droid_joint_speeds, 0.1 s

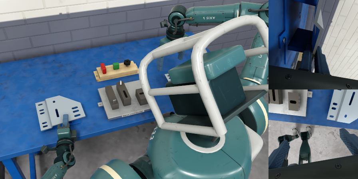R joints -24 132 28 108 -54 76 -147, 409 -306 269, 0 0 -100, 0 -100 0, 110. L joints 45 44 -83 93 -75 -32 -134, 576 119 59, 87 -49 0, 0 0 100, 7. Torso joints 422. Base. Camera -135 355 920, 54 -47 -70, -63 -78 3

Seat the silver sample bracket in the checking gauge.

[0.00, 0.00, 0.00, 0.00, 0.00, 0.00, 0.00, 0.00, 0.00, 0.00, 0.00, 0.00, 0.00, 0.00, 0.00, 1.00, 0.000, 0.000, 0.000, 0.00]
